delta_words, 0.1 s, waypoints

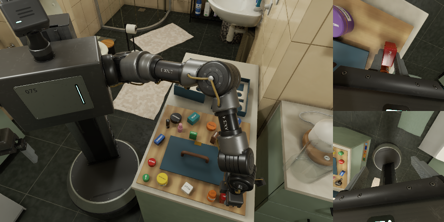R -424 537 262, 0 100 0, -96 0 -28, 110. L 233 825 265, 0 100 0, -14 0 -99, 27. Camera 868, 0 77 64, 100 0 0

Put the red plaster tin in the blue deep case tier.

R left 1 tipaway 0 L up 19 near 1 close 27
